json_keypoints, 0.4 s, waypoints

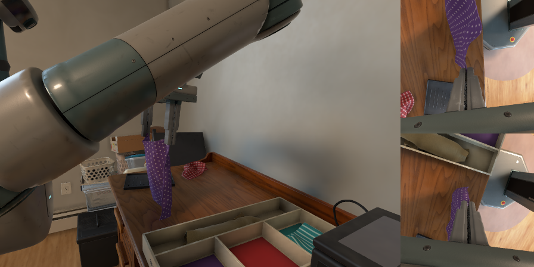R 432 25 278, -12 -2 -99, -99 -8 12, 2. L 427 229 265, -12 -9 -99, -99 -1 12, 2. Base. Camera 158 -584 423, 52 84 -18, 85 -52 2
{"right": {"points": [446.6, 27.7, 397.3, 443.1, 26.3, 276.9, 421.4, 24.5, 279.5]}, "left": {"points": [441.6, 239.1, 383.9, 416.0, 228.6, 266.6, 437.8, 228.7, 263.9]}, "base": [0.0, 0.0, 0.000]}

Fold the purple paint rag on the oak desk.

{"right": {"points": [439.5, 24.0, 389.8, 431.9, 23.9, 269.6, 412.1, 23.8, 272.5]}, "left": {"points": [438.8, 229.0, 391.3, 412.7, 229.0, 273.7, 432.5, 229.0, 271.0]}}
